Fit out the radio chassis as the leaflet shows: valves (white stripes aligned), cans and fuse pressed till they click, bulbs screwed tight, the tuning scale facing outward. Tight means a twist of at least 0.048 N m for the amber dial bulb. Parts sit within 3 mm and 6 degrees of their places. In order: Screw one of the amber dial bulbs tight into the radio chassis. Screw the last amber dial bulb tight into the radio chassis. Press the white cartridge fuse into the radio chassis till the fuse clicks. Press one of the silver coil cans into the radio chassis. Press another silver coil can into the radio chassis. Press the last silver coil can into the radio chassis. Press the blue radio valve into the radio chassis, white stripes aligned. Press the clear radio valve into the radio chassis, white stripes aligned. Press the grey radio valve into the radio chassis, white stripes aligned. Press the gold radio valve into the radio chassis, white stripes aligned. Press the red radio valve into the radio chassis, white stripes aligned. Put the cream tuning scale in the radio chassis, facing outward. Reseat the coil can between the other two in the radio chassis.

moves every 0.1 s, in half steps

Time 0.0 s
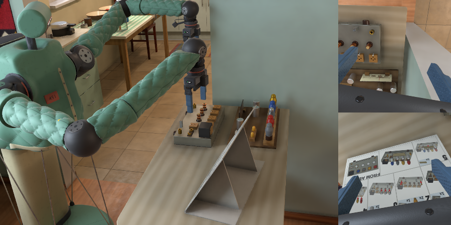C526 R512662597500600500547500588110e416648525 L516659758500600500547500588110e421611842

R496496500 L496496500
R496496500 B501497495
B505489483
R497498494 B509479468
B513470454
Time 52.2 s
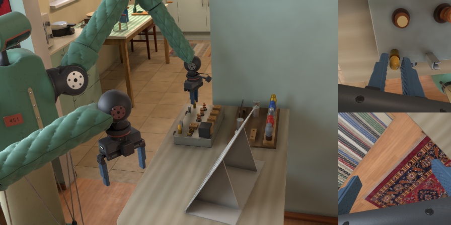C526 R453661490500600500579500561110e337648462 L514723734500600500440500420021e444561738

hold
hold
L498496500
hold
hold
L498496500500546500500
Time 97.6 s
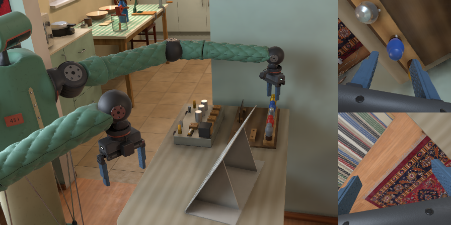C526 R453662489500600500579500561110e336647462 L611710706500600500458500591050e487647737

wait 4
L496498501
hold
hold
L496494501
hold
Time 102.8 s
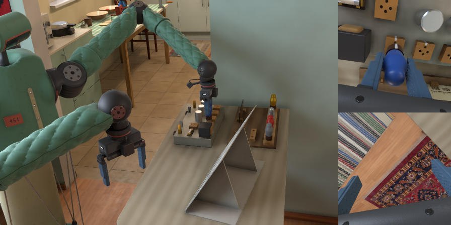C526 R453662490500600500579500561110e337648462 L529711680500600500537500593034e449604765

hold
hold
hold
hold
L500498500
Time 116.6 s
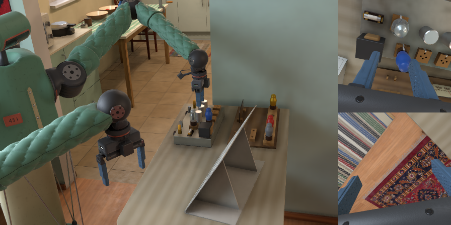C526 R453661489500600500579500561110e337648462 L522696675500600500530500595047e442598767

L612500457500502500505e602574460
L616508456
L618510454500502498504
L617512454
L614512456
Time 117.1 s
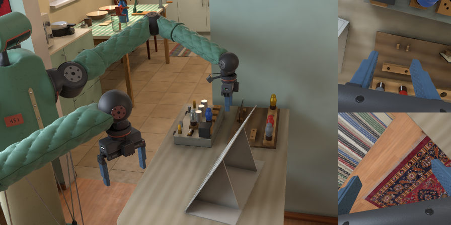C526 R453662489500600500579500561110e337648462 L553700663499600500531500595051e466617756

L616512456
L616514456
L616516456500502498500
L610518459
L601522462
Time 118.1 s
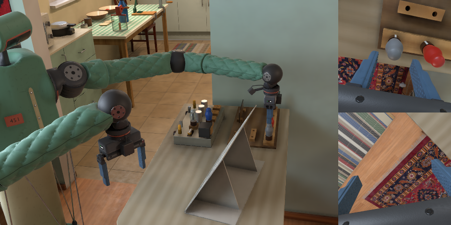C526 R453661490500600500579500561110e336647462 L593710648499600500532500595051e493658727

hold
hold
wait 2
L498496502
hold
hold
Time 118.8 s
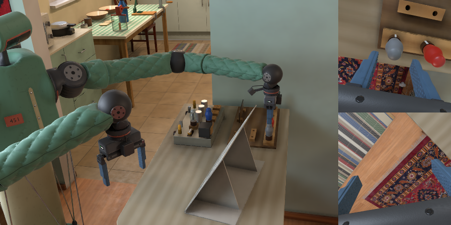C526 R453662489500600500579500561110e336647462 L594710648500600500532500595051e493659727

hold
L496512501
L494530501
L494550501
L496556501
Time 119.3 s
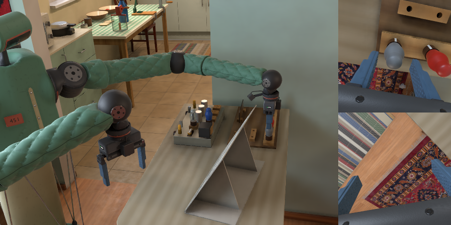C526 R453662490500600500579500561110e336647462 L593719648500600501532500595051e493659727

L498552502
L498538500498500498473
L496520500
L496506501500500500500
hold
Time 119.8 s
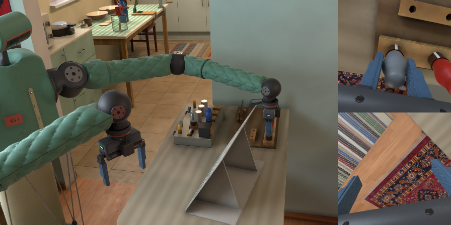C526 R453661490500600500579500561110e336647462 L593726649500600500532500595034e493661727

hold
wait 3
L496494500
L496482500
L498466500
L498444502
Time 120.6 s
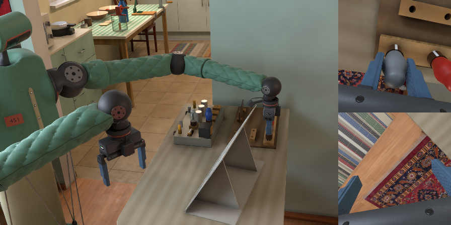C526 R453662490500600500579500561110e336647462 L593724648500600500532500595034e493661727

L496430501
L498434502
L498454502
L498476502
hold
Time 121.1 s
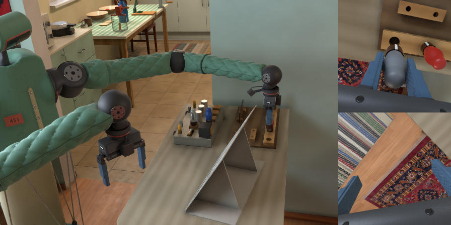C526 R453662489500600500579500561110e336647462 L593711648500600500532500595034e493659727

hold
hold
hold
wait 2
L496494500
hold
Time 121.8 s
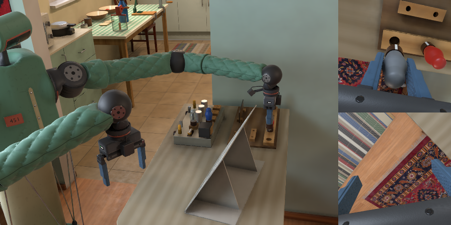C526 R453662489500600500579500561110e336647462 L593711648500600500532500595034e493659727

hold
hold
L482494512
L464494528
L437490551
L413488568
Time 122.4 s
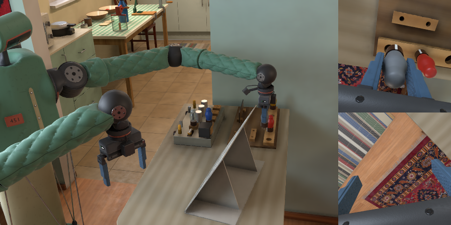C526 R453662490500600500579500562110e336647462 L586711654500600501532499595034e488649735

L397486580498502500500e436390579
L389486587
L386488589500502500500
L386490589
L389488587500502502500
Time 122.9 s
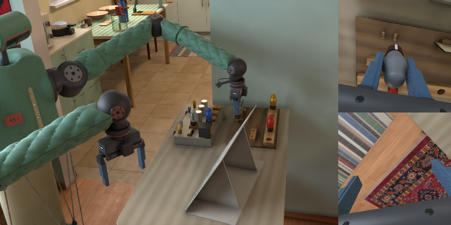C526 R453662489500600500579500561110e336647462 L559709675502600501534499594034e466616755

L391490587
L395496582500502502500
L404504573
L436514549e462482517
L465520526
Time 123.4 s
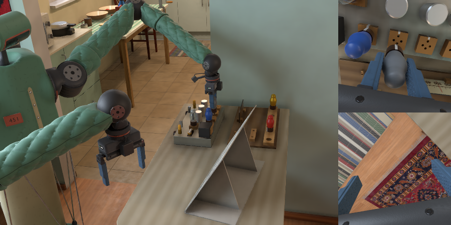C526 R453661490500600500579500561110e336648462 L535709694501600500535499594034e445598765

L487514510
L496502503500500500500
hold
hold
hold
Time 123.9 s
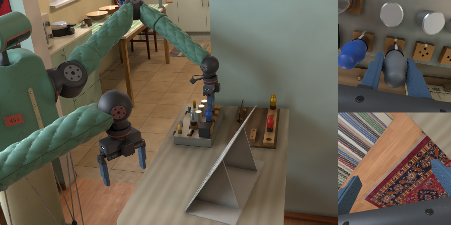C526 R453662490500600500579500561110e337648462 L533712696501600500535499594034e443598766

hold
L500498500
hold
L498498500
hold
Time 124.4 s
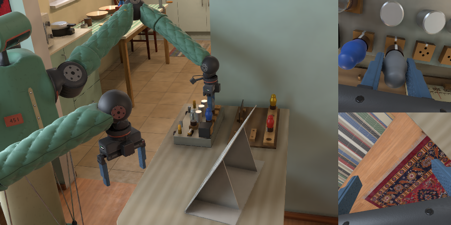C526 R453662490500600500579500561110e337648462 L533712695501600500535499594034e444599766

hold
hold
L498502500
L498508500
L498512500
L498512502
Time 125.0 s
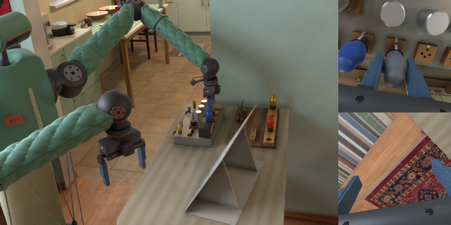C526 R453662489500600500579500561110e337648462 L533715695501600500535499594034e445599765

L496514501
L496514501
L496512500
L498510500
hold
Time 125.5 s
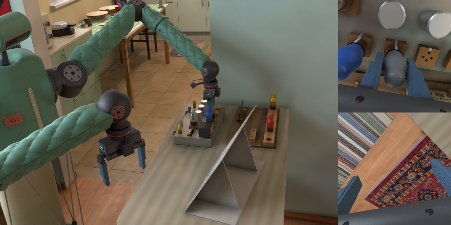C526 R453661490500600500579500561110e337648462 L533718695501600500535499594034e446600765

hold
hold
hold
L496500500
L496494500
hold
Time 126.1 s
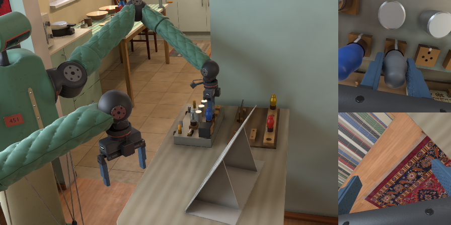C526 R453662490500600500579500561110e337648462 L533718695501600500535499594034e446600765

hold
hold
hold
L496494500500500500514
L496494500500500500513
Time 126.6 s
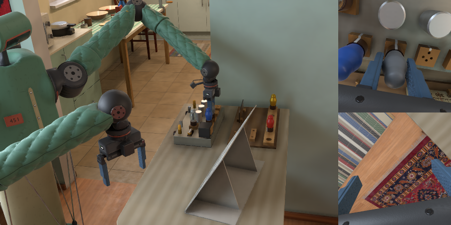C526 R453662490500600500579500561110e336648462 L533717695501600500535499594046e446600765

hold
hold
L500494500
L500480500
L498460502
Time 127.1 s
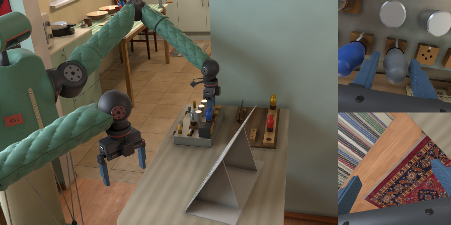C526 R453662490500600500579500561110e337648462 L533715695501600500535499594047e446600765

L498426502500502500500
L504400502500504500500
L521400509500506500500
L544420518500510500500
L573454527500516500500
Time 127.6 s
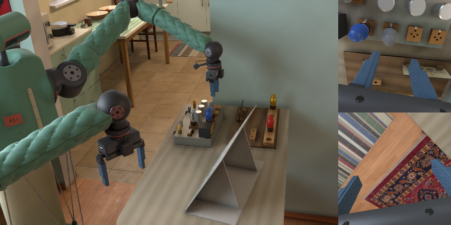C526 R453661489500600500579500561110e337648462 L540693698501600500541499591047e440596766

L597482534500520500505
L610504540500522500500
L618516543500524500504
L621520545500528500500
L619520545502528498500
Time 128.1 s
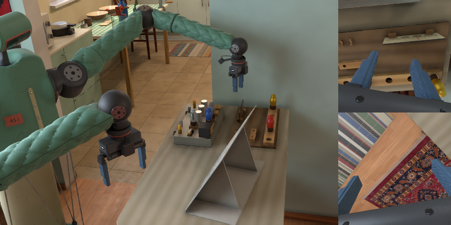C526 R453662490500600500579500561110e337648462 L571696709499600499560501580051e456609761

L619520545502528498500
L619520545500528498500
L621522545500526498500
L622522543502524496500
L610526540502520496500
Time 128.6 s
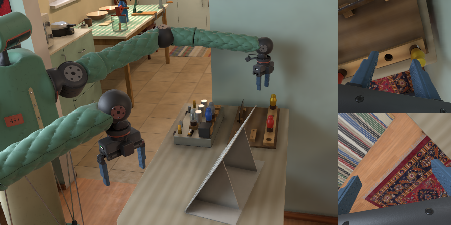C526 R453662489500600500579500561110e336648462 L603702720500600499577501564051e477632748

L592530536502514498500
L563532526502510498500
L533534514
L511518509
L500504504
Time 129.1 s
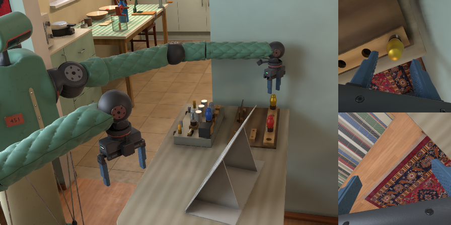C526 R453662490500600500579500561110e336648462 L616710725500600499581501559051e488650735

hold
hold
L496514500
L496532500
L496550501
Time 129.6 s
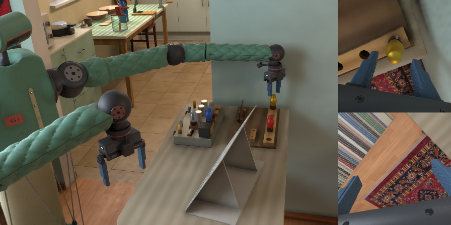C526 R453662489500600500579500561110e336648462 L616715725500600500581500559051e489651734

L494558501
L494554499
L494540501500500500473
L494520501
hold
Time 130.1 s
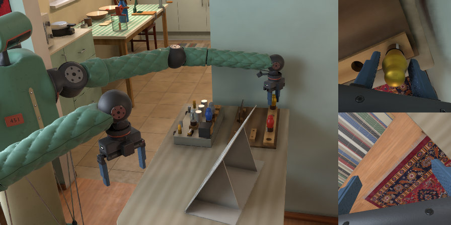C526 R453662489500600500579500561110e336648462 L616726725500600500581500559035e490654733

hold
hold
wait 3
L494494501
L494482501
L494466501
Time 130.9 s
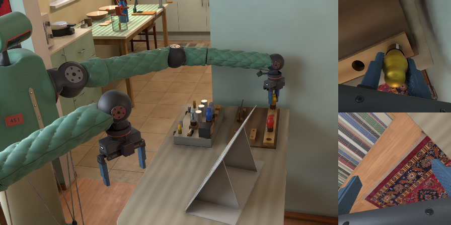C526 R453662490500600500579500561110e336648462 L616724725500600500581500559034e489654733

L494444501
L494430501
L494438501
L494456501
L496478501
